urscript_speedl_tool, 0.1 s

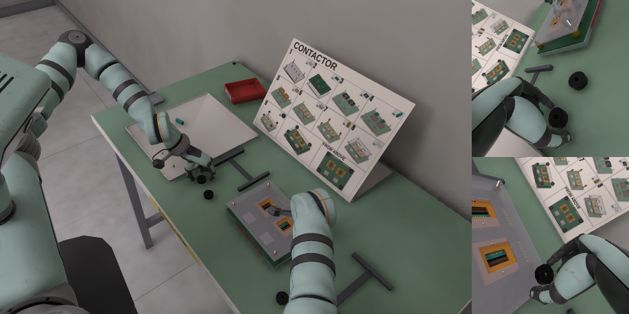R 181 729 502, -1 100 -1, 52 1 85, 24, tips 13 14 105, 12 65 105, 6 36 62. L -98 773 697, 0 100 0, -100 0 -2, 26, tips 13 -13 105, 12 -66 106, 5 -37 62. Base. Camera 1647, 0 70 71, 100 0 0

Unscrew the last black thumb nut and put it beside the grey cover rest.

speedl(in_tool([0.000, 0.000, 0.000, -0.01, -0.02, 1.64]), a=5) # right
rq_move(180) # right
set_thumb([0.000, 0.000, 0.000]) # right
set_index([0.000, 0.000, 0.000]) # right
set_middle([0.000, 0.000, 0.000]) # right
speedl(in_tool([0.000, 0.000, 0.000, 0.00, 0.00, 0.00]), a=5) # left
rq_move(174) # left
set_thumb([0.000, 0.000, 0.000]) # left
set_index([0.000, 0.000, 0.000]) # left
set_middle([0.000, 0.000, 0.000]) # left
set_base([0.000, 0.000, 0.00])
